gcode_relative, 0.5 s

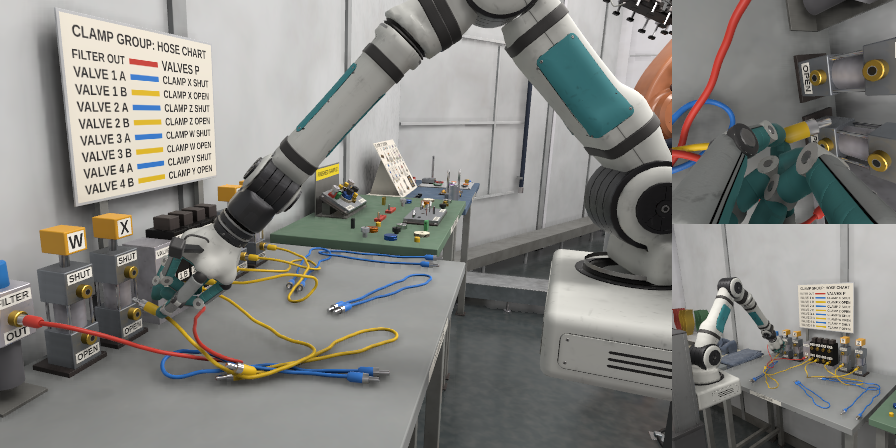R 701 243 100, 60 29 -75, 56 -82 13, 13, tips 0 -12 148, -20 7 93, 16 21 146, -5 2 149, 12 4 124. Base. Camera 159 806 393, 40 -89 -22, -91 -41 1

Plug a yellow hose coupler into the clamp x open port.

G91 G1 X8.1 Y-10.0 Z-5.8 A-1.9 B2.5 C-2.9 S9.6
